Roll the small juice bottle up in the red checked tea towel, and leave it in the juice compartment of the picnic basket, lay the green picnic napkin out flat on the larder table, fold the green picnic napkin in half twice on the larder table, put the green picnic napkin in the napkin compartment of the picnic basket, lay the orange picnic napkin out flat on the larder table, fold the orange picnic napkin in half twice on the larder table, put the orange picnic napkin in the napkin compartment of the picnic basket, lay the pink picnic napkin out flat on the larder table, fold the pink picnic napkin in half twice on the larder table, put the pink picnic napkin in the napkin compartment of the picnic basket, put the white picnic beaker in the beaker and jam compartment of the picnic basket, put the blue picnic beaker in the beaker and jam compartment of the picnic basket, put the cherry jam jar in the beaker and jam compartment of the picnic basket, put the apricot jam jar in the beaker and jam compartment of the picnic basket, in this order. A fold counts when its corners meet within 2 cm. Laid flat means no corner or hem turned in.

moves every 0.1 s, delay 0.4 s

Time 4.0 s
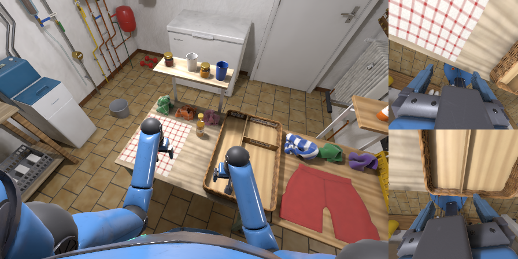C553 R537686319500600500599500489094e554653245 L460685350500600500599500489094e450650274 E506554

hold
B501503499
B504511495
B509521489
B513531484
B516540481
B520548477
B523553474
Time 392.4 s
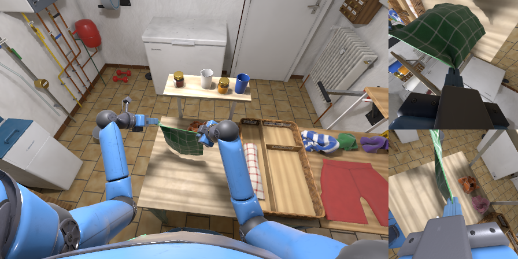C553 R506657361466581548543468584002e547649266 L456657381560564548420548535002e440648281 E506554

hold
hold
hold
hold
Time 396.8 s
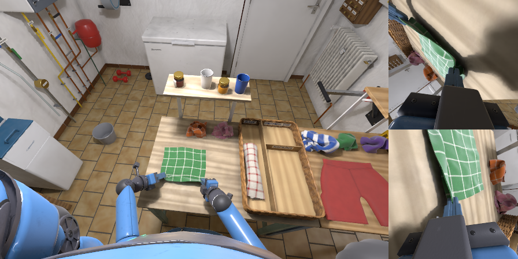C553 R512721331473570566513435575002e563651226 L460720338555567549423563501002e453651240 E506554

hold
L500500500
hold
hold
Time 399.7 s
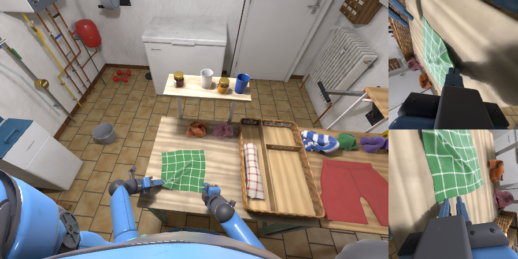C553 R514717323473570567512434574018e569648219 L457722329567567531432572491002e452652246 E506554

L499500498
hold
L500500500
hold
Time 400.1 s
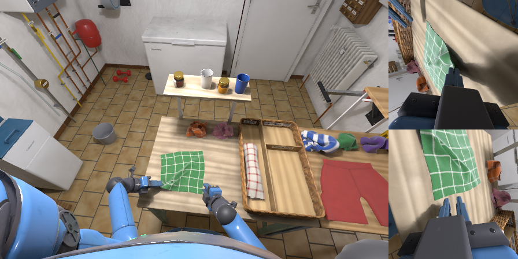C553 R514714321473570567512434574018e570647217 L456722327570567523434574487002e451652249 E506554

hold
L500500500500500500516
hold
hold
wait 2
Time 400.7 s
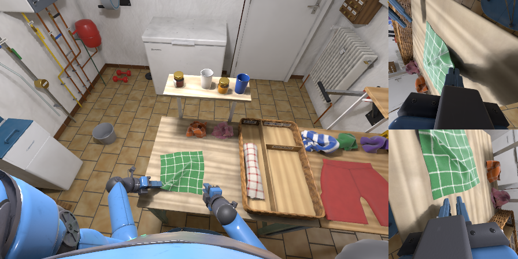C553 R514714321473570567512434574018e570647217 L456722327571567522434574486002e450652249 E506554

hold
hold
L500499500
R500499501499500499500
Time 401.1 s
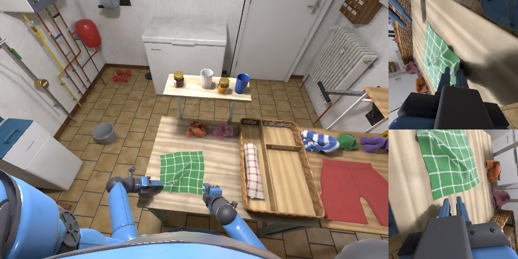C553 R514714321473570567512434574018e570647217 L456722327571567522434574486018e450652249 E506554

R501498503497501499500 L499498499
R502497505496501499500 L497497499
R502496508494502498500 L495496500
R503494510492502497500 L493494500
R503494511491502496500 L492493499
R503494511491503496500 L492493499
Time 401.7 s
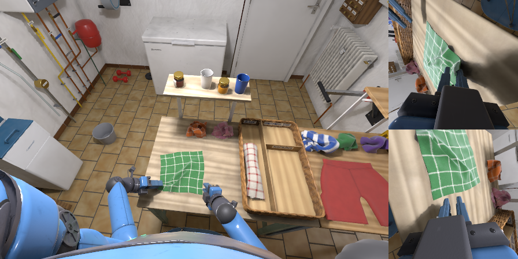C553 R515713321474571565512435575018e570648218 L456722327571567522434574486018e451652249 E506554

R504494511491503497500 L493492500501502501500
R505495510491503497500 L494491501502503502500
R504497509492502497500 L496492504503505504500
R503499508494501497500 L498492506504508506500
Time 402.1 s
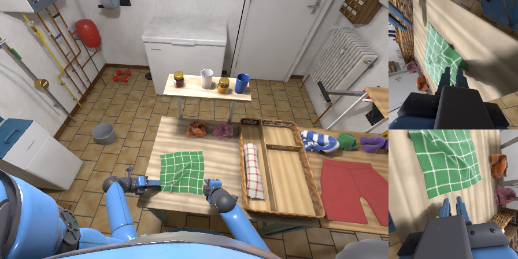C553 R516711325479579557512444582018e565650222 L453719326571567522434574486018e451652249 E506554

R503499507495501498500 L498492508506510508500
R503498506495500498500 L498493509507511509500
R503498506495500498500 L499493510507512510500
R503499506495500498500 L499493510507512510500
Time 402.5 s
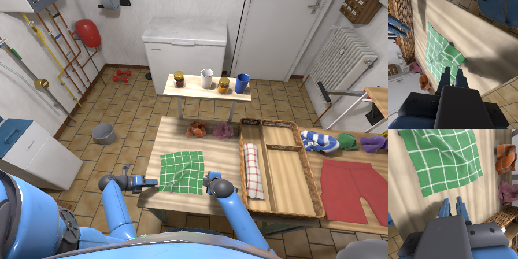C553 R518709330485587546513455589018e560652231 L451715327569570521430571493018e450652250 E506554

R503499506495500498500 L499493509507512509500
R503499506495501499500 L499493509507512509500
R503499506495501499500 L498493510507512509500
R502499506495500498500 L498492510507512509500
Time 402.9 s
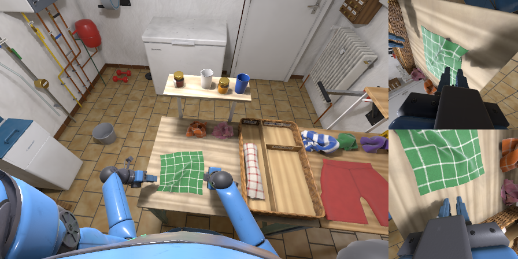C553 R519709333488591540512461591018e558652235 L450713331563576517422562511018e449653251 E506554

R502499506495500498500 L499492510507512509500
R502498506495500498500 L498492510507512510500
R503498505495500498500 L498492510507512510500
R503498506495500498500 L498493509507511509500
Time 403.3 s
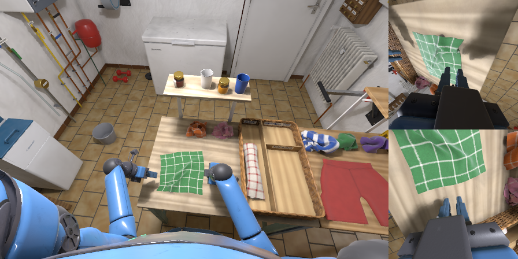C553 R521709335490594533512468594018e555653241 L449710335554583515418548532018e448653253 E506554

R502499505496500499500 L498494507505508506500
R501500503498500499500 L499496505503506504500
R500499502499500499500 L499498503502504503500
L500499501
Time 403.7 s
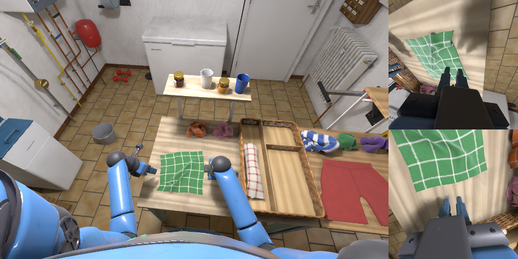C553 R522708338493597525511476596018e552652249 L448706340543589515421529554018e447653255 E506554

hold
hold
L500500500500500500530
L501501499500501501500
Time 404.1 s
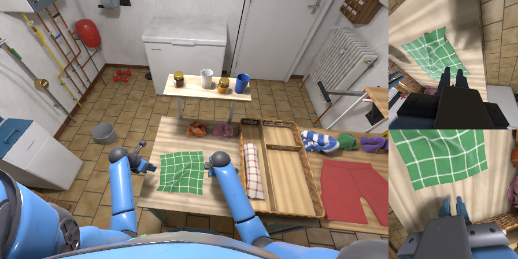C553 R522708340494597522511479597018e552652251 L448704342539591516424522561018e447653256 E506554

L501502498500504502500
L502502497500506503500
L503504496500509505500
L503506495501513507500
L503506495500515508500
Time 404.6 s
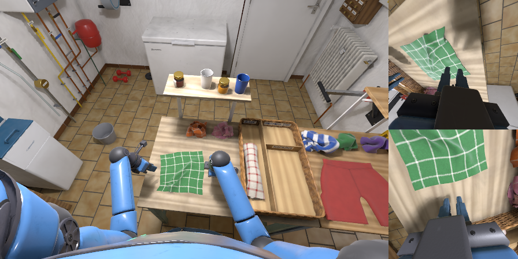C553 R522708340494597522511479597018e552652251 L448705342538591516425521562018e447653256 E506554

L503506495500515508500
L503507495500514507500
L503507495500514507500
L503506496500514508500
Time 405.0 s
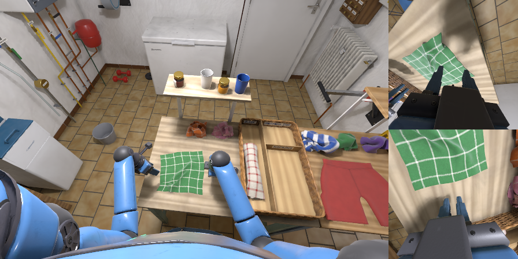C553 R522708340494597522511479597018e552652251 L449707340532594511434514574048e447653256 E506554

L503506496500515508500
L503506495500515508500
L503506495500515508500
L503506495500515507500
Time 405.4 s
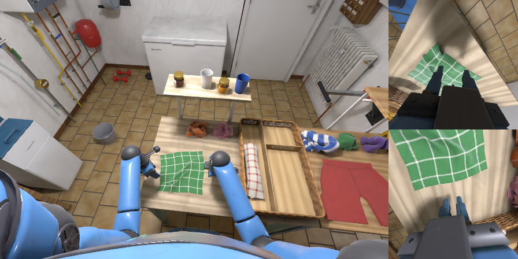C553 R522708340494597522511479597018e552652251 L451710338523597504451507587048e447653256 E506554

L503506495500514507500
L503507496501513507500
L503508496501513506500
L503509496500511504500
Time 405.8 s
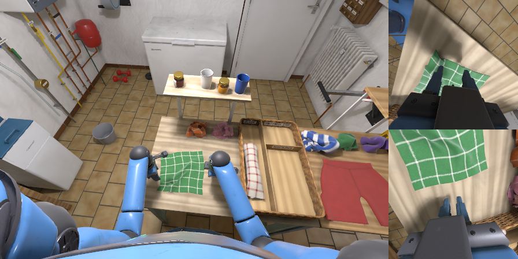C553 R522708340494597522511479597018e552652251 L452713336511599501473502596048e447653256 E506554

L504510497500509502500
L504512497500508501500
L504513497500507500500
L504513497500506500500
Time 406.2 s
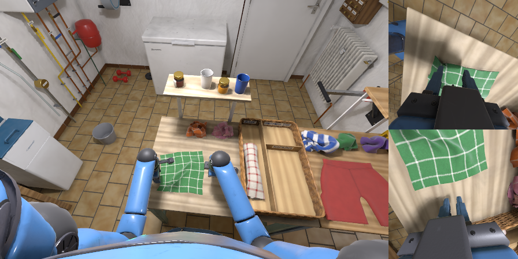C553 R522708340494597522511479597018e552652251 L453716334501600500493500600048e447653255 E506554

L503513498500506500500
L502510499500505500500
L502506500500503500500
L502504500
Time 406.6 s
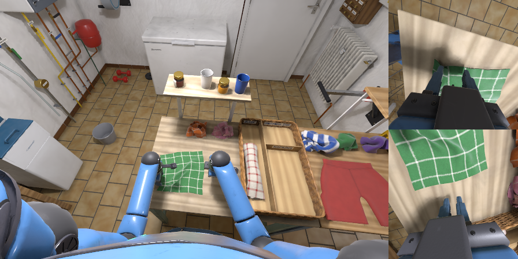C553 R522708340494597522511479597018e552652251 L455722333500600500504500600048e447653254 E506554

L501502500
hold
L500500499
hold
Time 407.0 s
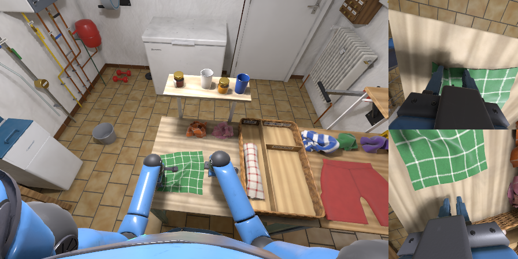C553 R522708340494597522511479597018e552652251 L456726333499600500511500599048e447653255 E506554

hold
L500500500
L500502500
L500505500
L500505500
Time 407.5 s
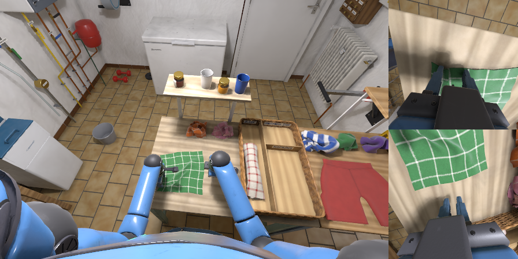C553 R522708340494597522511479597018e552652251 L456726332500600500511500599048e447653255 E506554

hold
hold
hold
hold
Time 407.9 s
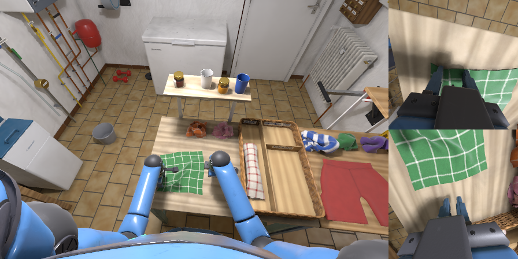C553 R522708340494597522511479597018e552652251 L456727333499600500511500599048e447653255 E506554

hold
R500500500
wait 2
L500502500501500500540
L500502500501500500540
L500502500500500500540
L500502499500500500536
hold
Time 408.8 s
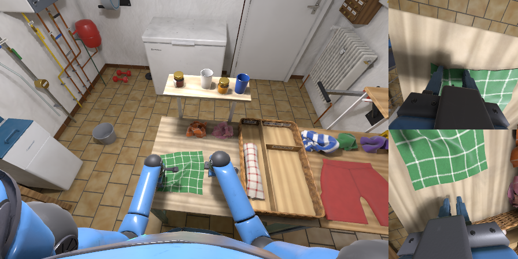C553 R522708340494597522511479597018e552652251 L456727333499600500511500599048e447653255 E506554

hold
hold
hold
hold
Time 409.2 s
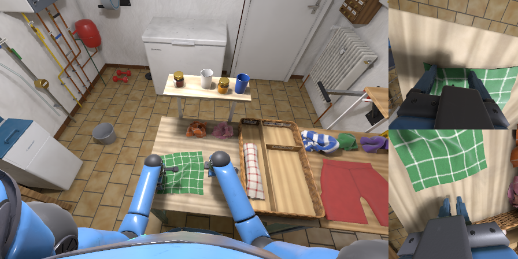C553 R522708340494597522511479597018e552652251 L456727333499600500511500599085e447653255 E506554

L500503499
hold
L499502499
hold
L500502499
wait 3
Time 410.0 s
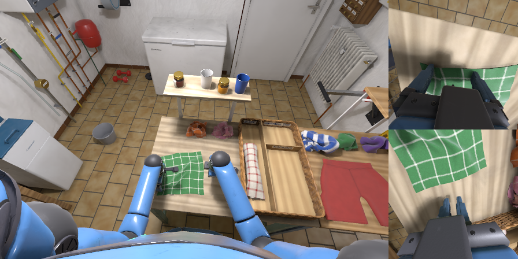C553 R522708340494597522511479597018e551652251 L456727333499600500511500599092e447653255 E506554

L499500500
L498497501
L498492503
L497488505
L496485506
L495483508
L494483509
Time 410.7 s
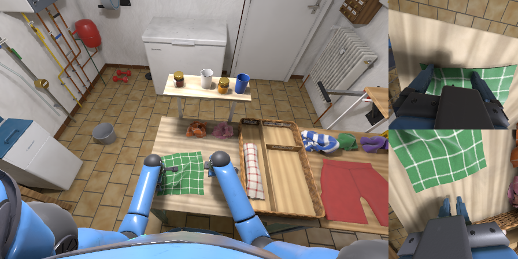C553 R522708340494597522511479597018e552652251 L455726333499600500511500599092e447653255 E506554

L492485511
L491487513
L489489514
L487490515500501500500
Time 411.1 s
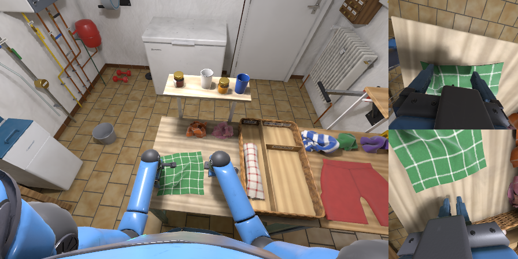C553 R522708340494597522511479597018e552652251 L453720336500600500511500599092e447653257 E506554

L487492514
L488493512500500500500
L490495510
L493495508
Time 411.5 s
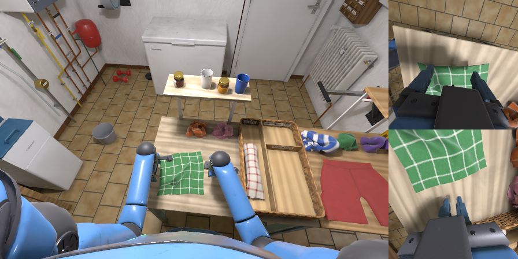C553 R522708340494597522511479597018e552652251 L449714342500600500511500599092e448652261 E506554

L496497504
L498499502
hold
hold
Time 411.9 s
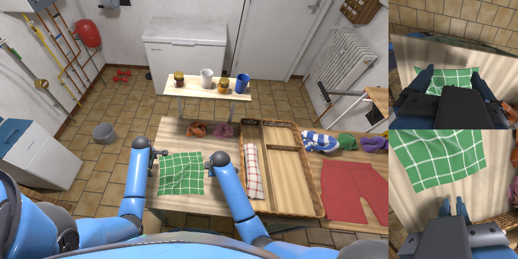C553 R522708340494597522511479597018e552652251 L444711347500600500511500599092e447652267 E506554

hold
R499500500500500501490 L500499500500500500468
R497500499
R493501496499501503500 L502501501
R487502493498501505500 L503502501
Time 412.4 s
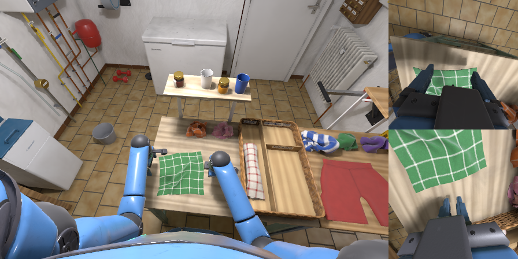C553 R522708340494597522511479597018e552652251 L443711348500600500511500599092e447652268 E506554

R481502490498500507500 L504503502
R476502488498500509500 L505503503
R473501486498501510500 L506504504
R472501484498501511500 L506505504
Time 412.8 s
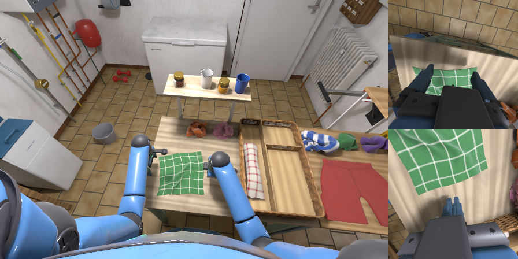C553 R520708339491597521513480597005e552652251 L444711349500600500511500599092e447652269 E506554

R471502484497501512500 L506505503
R470502485497501512500 L506504504
R470502487498501512500 L507504504
R470502487498501512500 L507504505
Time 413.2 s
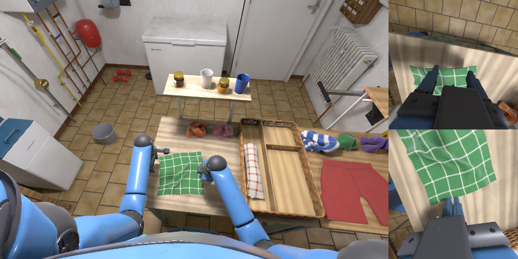C553 R509709333478596518516485598005e552652249 L446713350500600500511500599061e447651270 E506554

R471502486497501512500 L507505504
R471502485497501511500 L506505504
R473502487498501510500 L506505503
R475503489499501509500 L505505502
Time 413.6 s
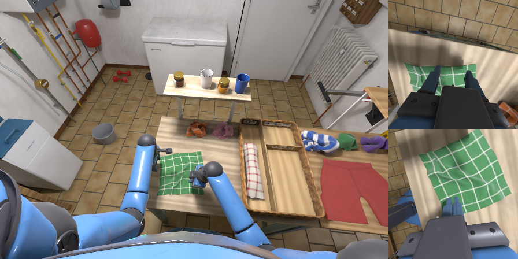C553 R495710327461591515520492598005e553653246 L449715352500600500511500599060e448651272 E506554

R476506492499501508500 L503505501
R478509495500501506500 L502505501
R479509497501501505500 L502506501
R480509497501501505500 L501507501
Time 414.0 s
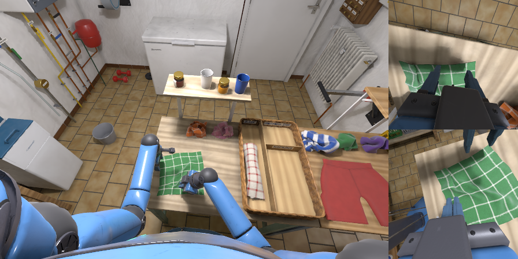C553 R482711321448584513522498598005e553653244 L452717353500600500511500599060e448651274 E506554

R481509498501502504500 L501506500
R481509499501502504500 L502506500
R481509499501502504500 L502507500
R481510499501502504500 L502506500
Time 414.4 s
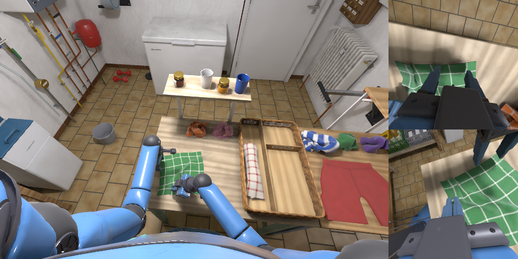C553 R472715319440579514524500597005e553653246 L453720354500600500511500599060e448650275 E506554

R482510499501501504500 L502505500
R484508499501501503500 L502505500
R487507498501501503500 L501505500
R490506499 L501504500
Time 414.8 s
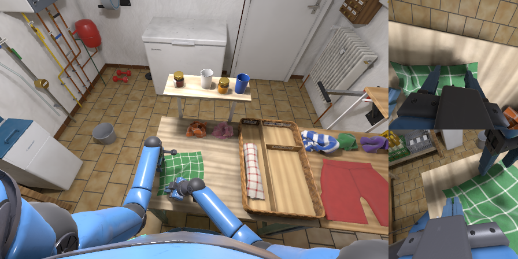C553 R464720318436575517527500596005e550652248 L454723354500600500511500599060e449650276 E506554

R494503499500501501500
R498501499500500501500 L500500500
hold
L500500499
